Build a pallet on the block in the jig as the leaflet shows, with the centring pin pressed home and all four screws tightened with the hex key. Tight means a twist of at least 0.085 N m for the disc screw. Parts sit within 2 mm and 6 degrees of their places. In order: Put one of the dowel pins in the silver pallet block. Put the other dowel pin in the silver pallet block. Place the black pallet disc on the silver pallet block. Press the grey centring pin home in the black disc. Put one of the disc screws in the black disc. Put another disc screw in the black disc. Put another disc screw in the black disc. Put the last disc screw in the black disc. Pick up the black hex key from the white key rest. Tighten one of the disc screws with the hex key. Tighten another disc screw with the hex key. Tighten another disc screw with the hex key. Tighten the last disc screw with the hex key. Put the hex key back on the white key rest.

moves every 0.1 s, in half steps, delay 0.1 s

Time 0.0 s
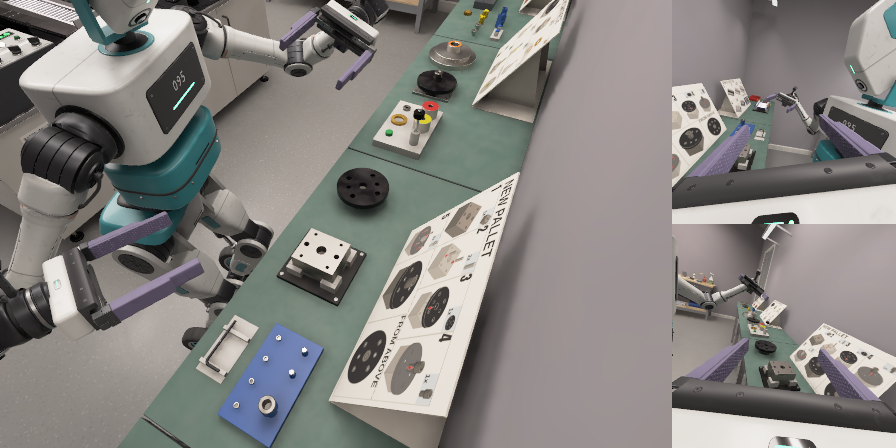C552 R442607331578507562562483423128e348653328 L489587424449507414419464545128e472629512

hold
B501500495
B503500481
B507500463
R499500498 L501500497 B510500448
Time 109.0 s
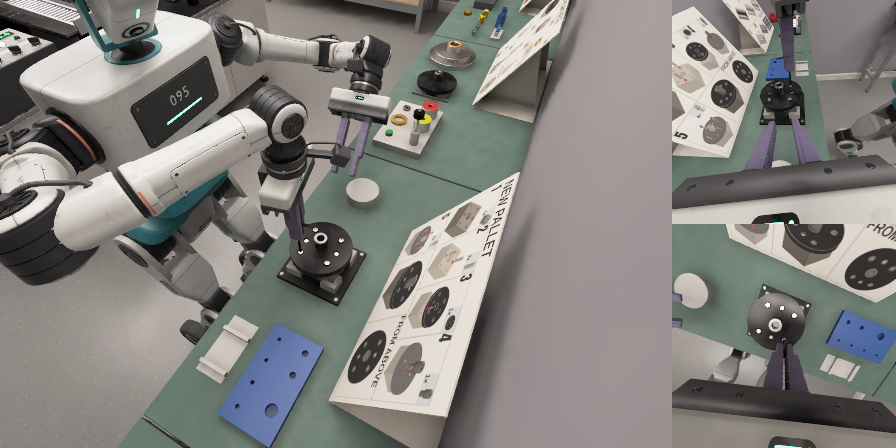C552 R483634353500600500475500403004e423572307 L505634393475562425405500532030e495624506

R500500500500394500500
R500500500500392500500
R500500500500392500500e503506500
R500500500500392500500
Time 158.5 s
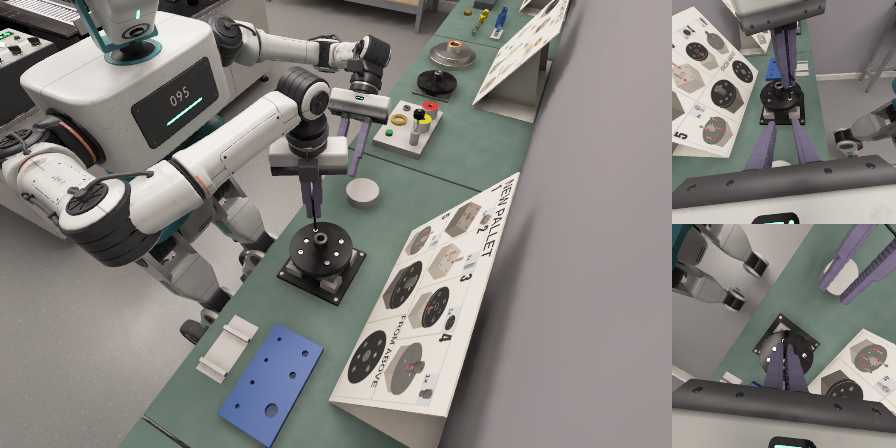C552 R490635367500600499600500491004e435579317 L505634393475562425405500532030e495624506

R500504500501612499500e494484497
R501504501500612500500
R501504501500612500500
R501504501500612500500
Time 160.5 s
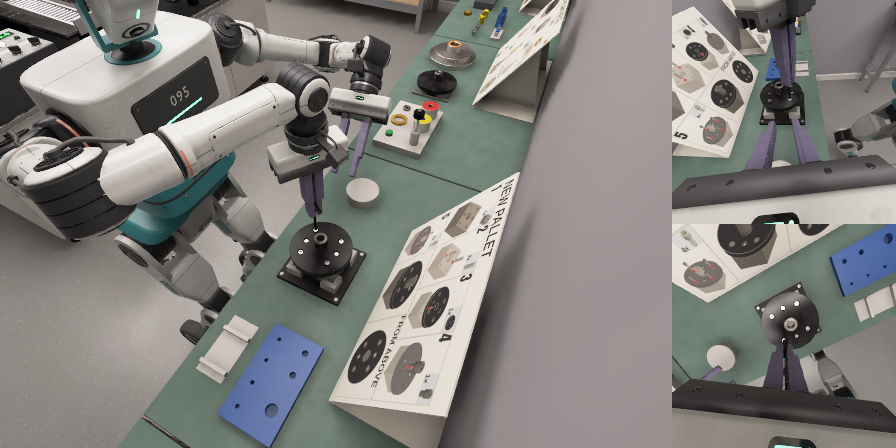C552 R490634366500600500416500446004e432567319 L505634393475562425405500532030e495624506

R500500500500392500500
R500500500500394500500e503510497
R500500500500392500500
R500500500500392500500
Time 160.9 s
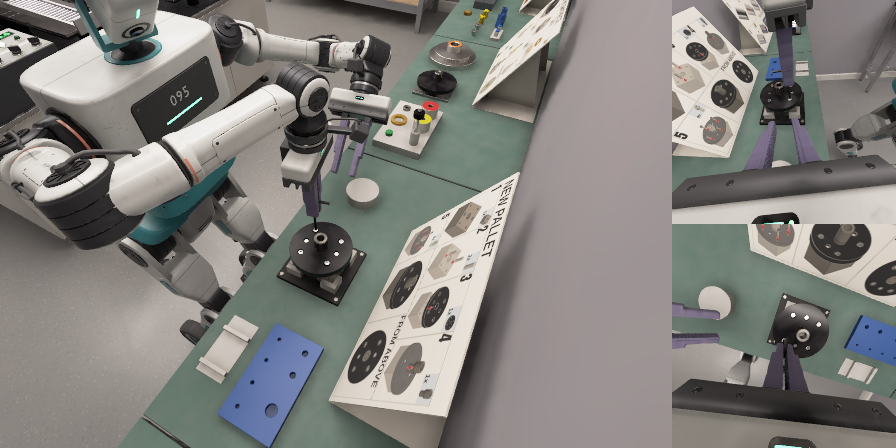C552 R490633367500600500481500402004e433571318 L505634393475562425405500532030e495624506

R500500500500392500500
R500500500500392500500
R500500500500392500500
R500500500500394500500
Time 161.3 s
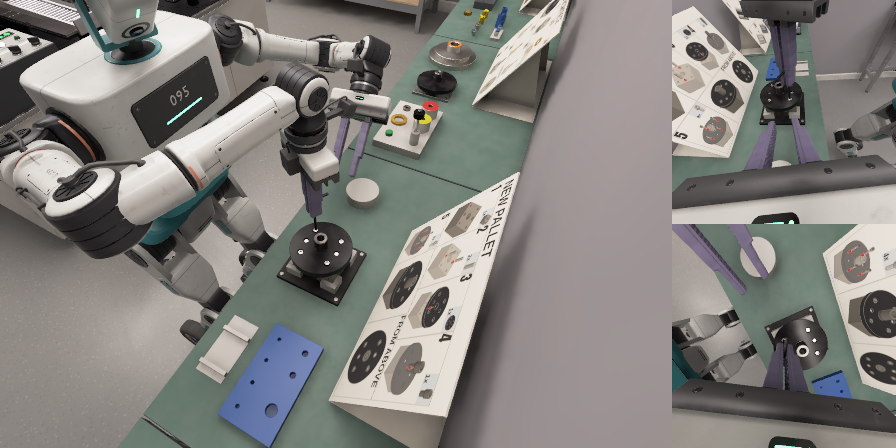C552 R490633367500600500559500419004e434574317 L505634393475562425405500532030e495624506

R500502500500394500500
R499500501500392500500
R499500501499392501500
R500500500499392501500
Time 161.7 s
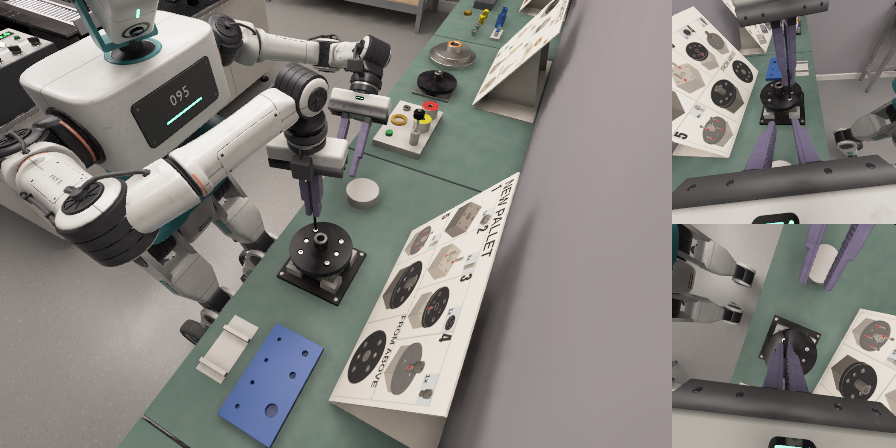C552 R490634367500600500597500476004e434578317 L505634393475562425405500532030e495624506

R500500500500392500500e503508500
R500500500500392500500
R500500500500392500500
R500500500500392500500
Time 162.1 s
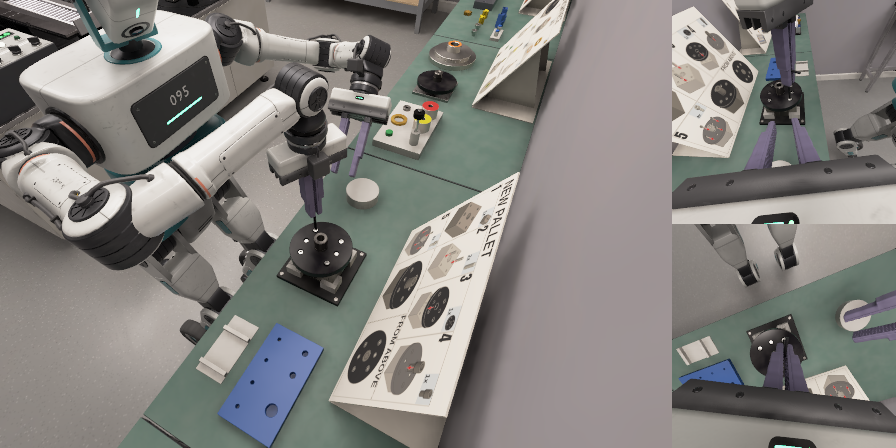C552 R490633367500600500578500563004e435580317 L505634393475562425405500532030e495624506

R500500500500394500500
R500500500500394500500
R500500500499392501500
R500500500500392500500
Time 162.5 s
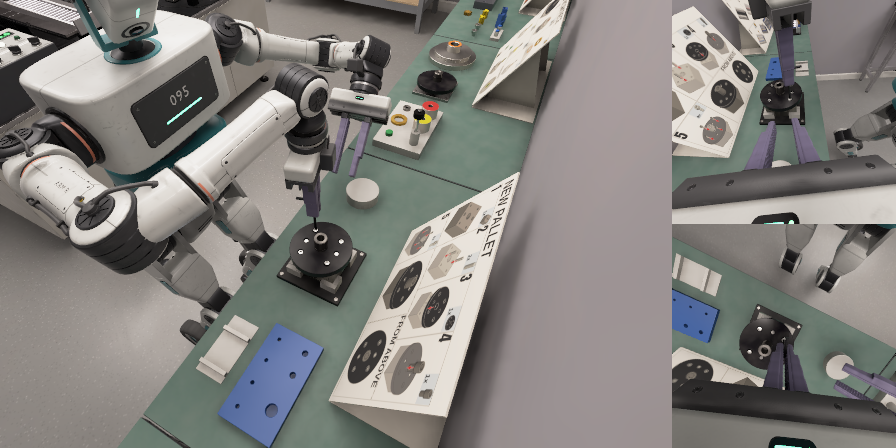C552 R490633367500600500509500600004e436583317 L505634393475562425405500532030e495624506

R500502500500400500500
R500510497499438499500
R500514500499478499500
R500510500500496500500
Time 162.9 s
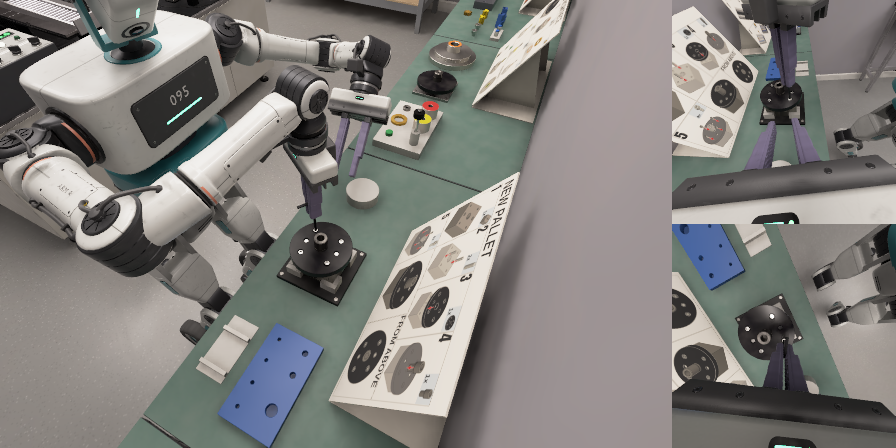C552 R490635366500600500453500588004e436585317 L505634393475562425405500532030e495624506

hold
R500504500
hold
R500504500500508500500
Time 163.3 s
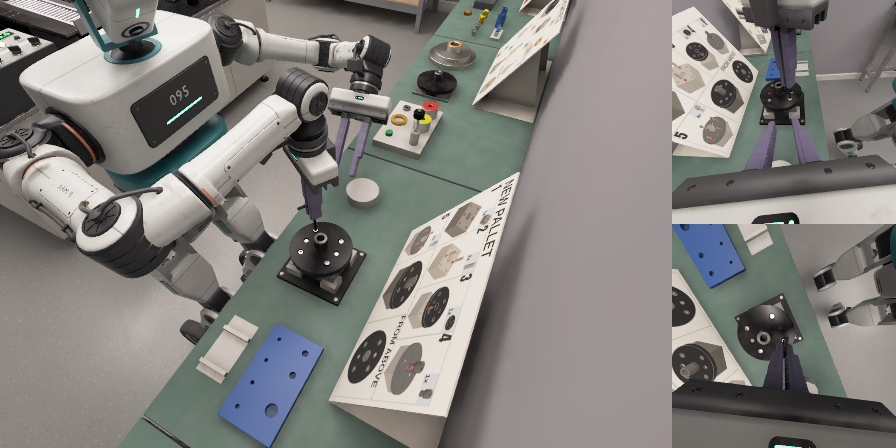C552 R490635366500600500452500588004e436585317 L505634393475562425405500532030e495624506

R500504500500548500500e497490500
R500504500500588500500
R500504500500608500500
R500504500500612500500
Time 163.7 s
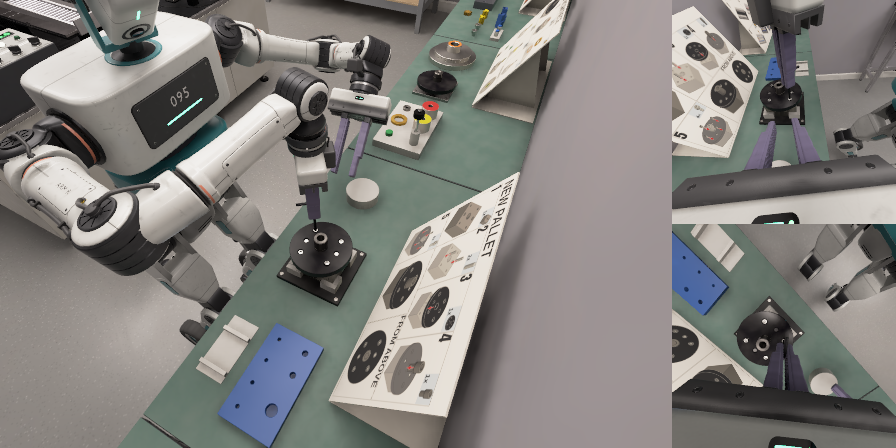C552 R490635367500600500493500600004e436584317 L505634393475562425405500532030e495624506

R500504500500612500500
R500504500500614500500
R500504500500614500500
R500504500500612500500
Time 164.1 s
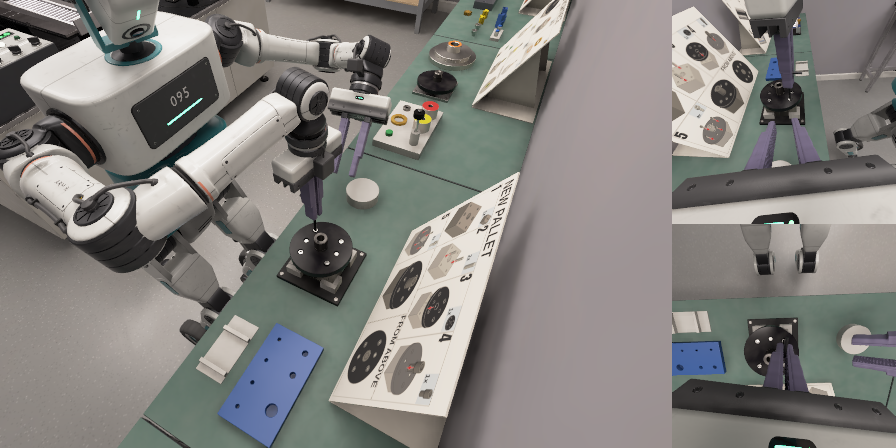C552 R490635367500600499562500579004e435582317 L505634393475562425405500532030e495624506

R500504500501612499500
R500504500501614499500
R501504501500614500500
R501504501500612500500
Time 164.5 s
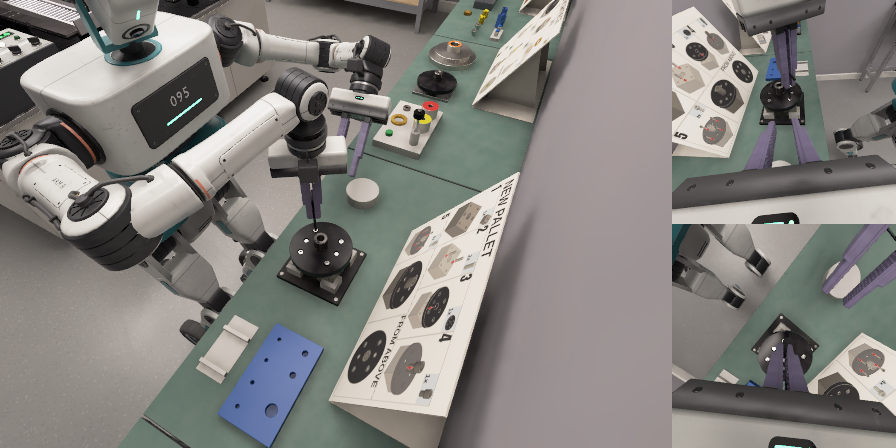C552 R490635367500600500600500496004e435580317 L505634393475562425405500532030e495624506

R500504500500612500500e496484499
R500504500501612499500
R500504500501612499500
R501504501500612500500
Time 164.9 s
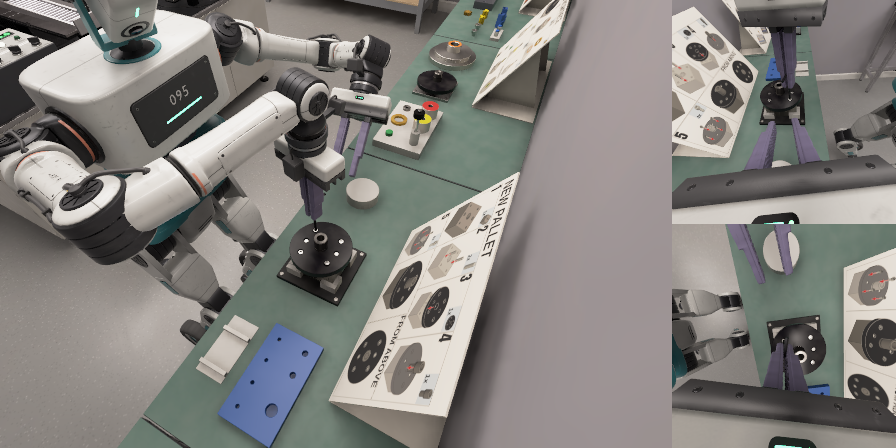C552 R490635367500600500565500424004e434577317 L505634393475562425405500532030e495624506

R501504501500612500500
R500504500500612500500
R500504500501612499500
R501504499500612500500e494482503
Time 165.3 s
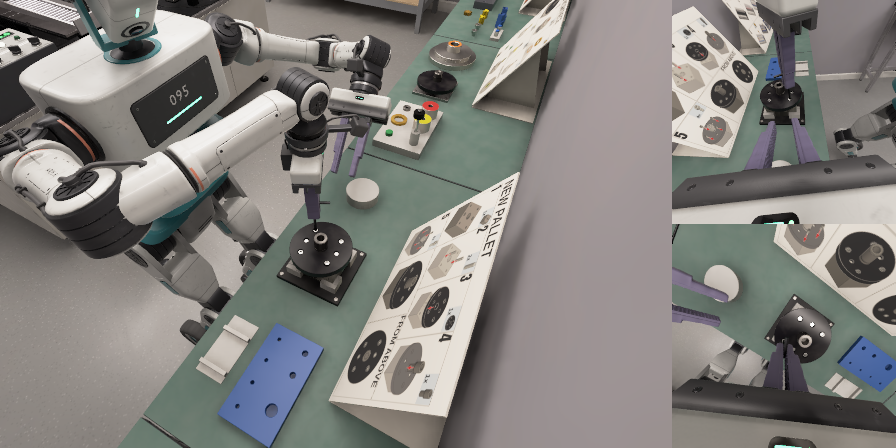C552 R490635367500600500487500401004e434574317 L505634393475562425405500532030e495624506

R501504499500612500500
R500504500500612500500
R500504500500612500500
R500504500500612500500
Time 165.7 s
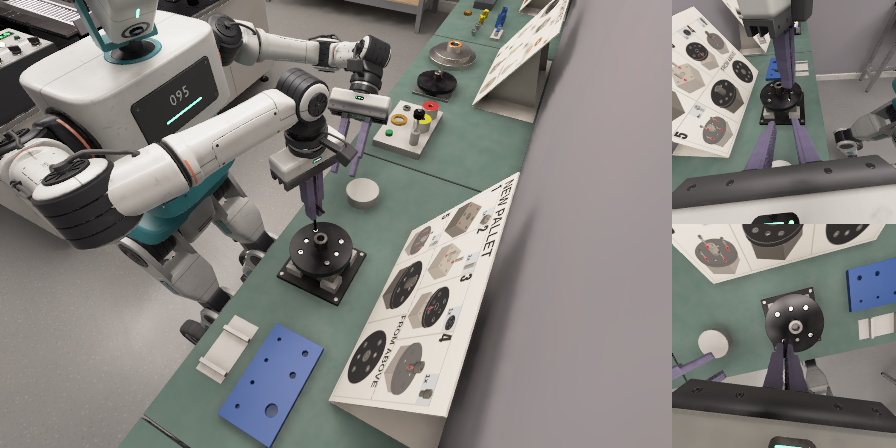C552 R490635367500600500418500443004e432571318 L505634393475562425405500532030e495624506

R500504500500612500500
R500502500500604500500e495476509
R500496500500566500500
R500488500500516500500
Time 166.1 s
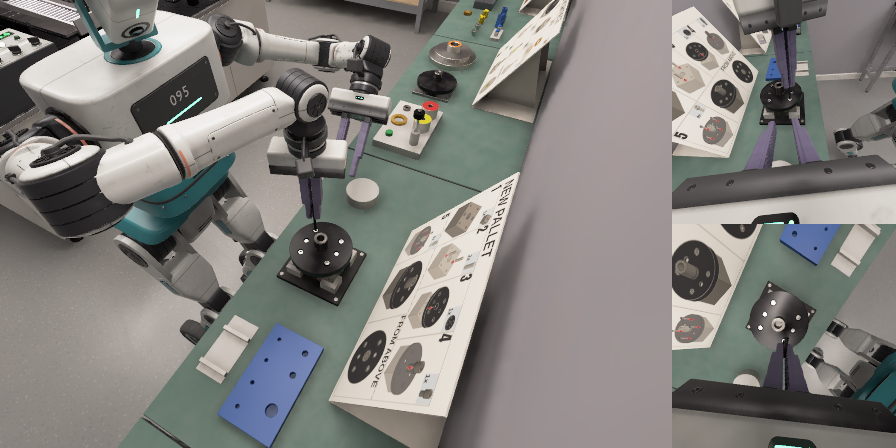C552 R490635366500600500401500517004e431567319 L505634393475562425405500532030e495624506

R500486500500458500500
R500494500500414500500
R500500500499396501500
R501500501500394500500
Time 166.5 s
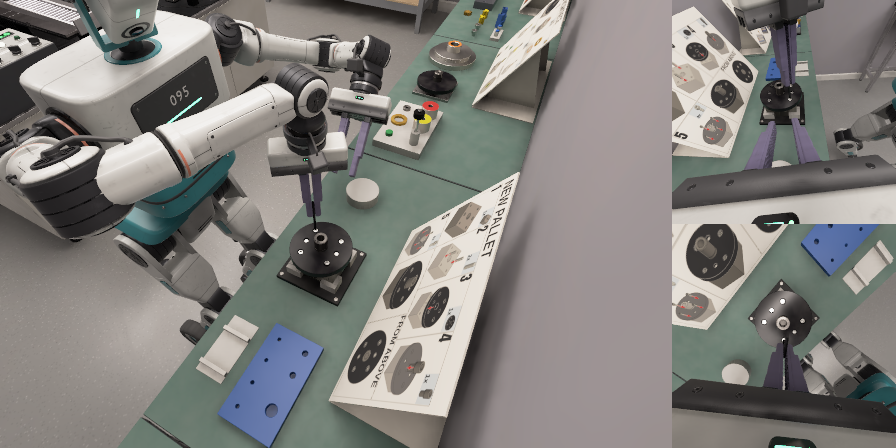C552 R490634367500600500401500488004e431567319 L505633393475562425405500532030e495624506

R501500501500394500500
R500500500500392500500
R500500500500392500500
R500502500500392500500
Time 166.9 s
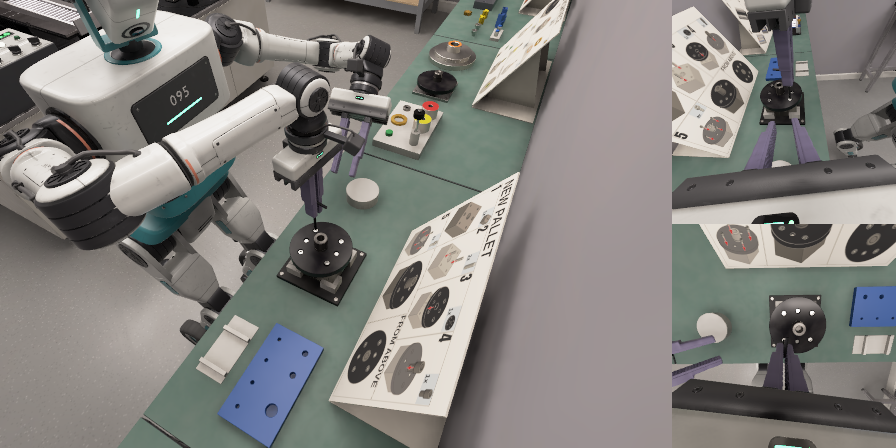C552 R490634367500600500448500414004e433571318 L505634393475562425405500532030e495624506

R500500500500392500500
R500500500500392500500
R500500500500394500500
R500500500500394500500e501508499
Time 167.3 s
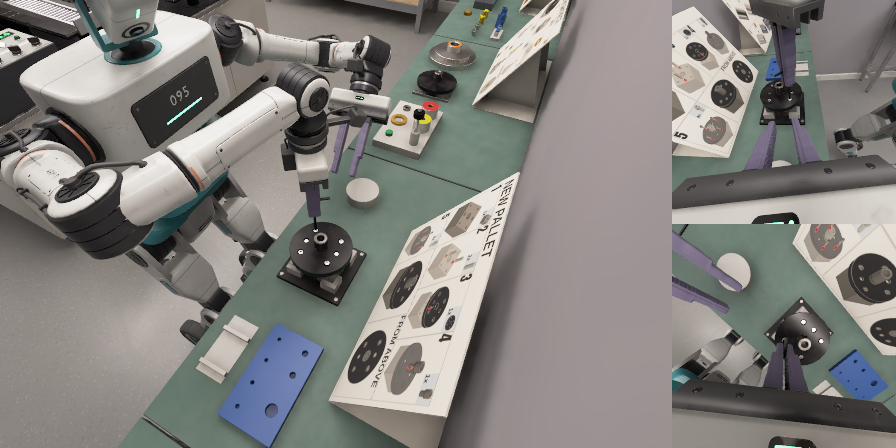C552 R490634367500600500527500404004e434575317 L505634393475562425405500532030e495624506

R500500500500392500500
R500500500500392500500
R500500500500392500500
R500500500500392500500
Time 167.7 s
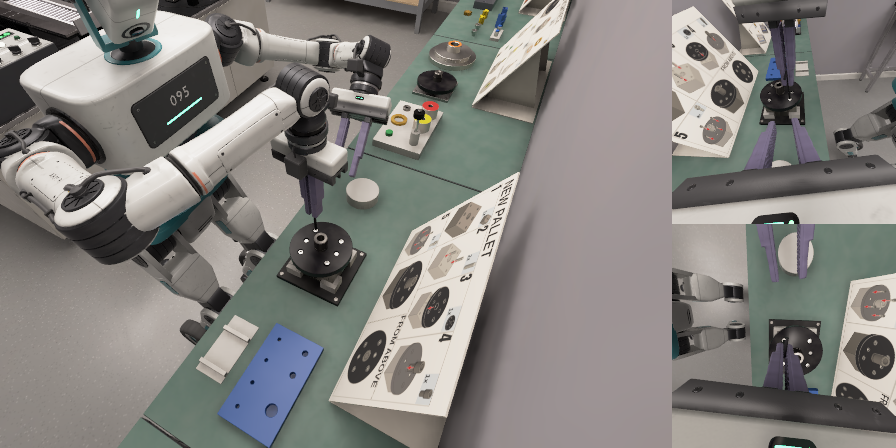C552 R490634367500600500588500453004e434577317 L505634393475562425405500532030e495624506

R499500501500392500500
R499502501500392500500
R500500500500394500500
R500500500499394501500
